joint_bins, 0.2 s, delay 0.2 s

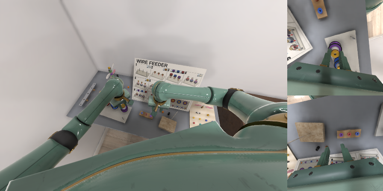R joints 39 40 -69 121 86 -116 135, 318 -159 91, 0 0 -100, 43 90 0, 36. L joints 36 8 -52 89 76 -129 127, 409 41 75, 0 0 -100, -46 89 0, 24. Torso joints 418. Base. Head -15 58. Camera 108 -18 641, 51 -14 -85, -26 -97 0

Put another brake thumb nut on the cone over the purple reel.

128 128 128 128 128 128 128 81 135 132 119 127 133 136 53 1 128 128 128 128 128 128
